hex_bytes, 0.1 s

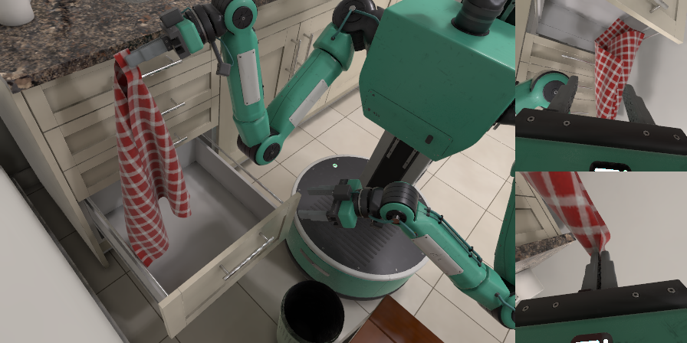R -187 376 561, -84 32 -43, 33 -33 -89, 2. L 197 681 482, -78 53 32, -38 0 -93, 65. Camera 1353, 8 76 64, 99 -11 0

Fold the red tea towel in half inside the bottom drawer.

800800800800800800FFF80080080080080080068C
